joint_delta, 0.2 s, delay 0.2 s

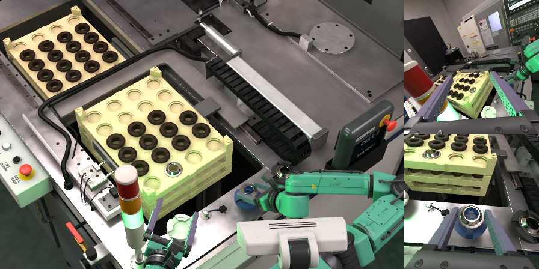R joints 56 96 -67 138 -142 48 66, 447 -253 77, 79 0 -62, -1 -100 -1, 55. L joints 26 46 14 140 -93 65 -14, 372 60 372, 63 -77 -12, -76 -58 -31, 80. Torso joints 779. Camera -296 513 1686, 49 -38 -79, -62 -79 0

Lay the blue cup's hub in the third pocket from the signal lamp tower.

R529411547411586536397488 L500500499499500499499500
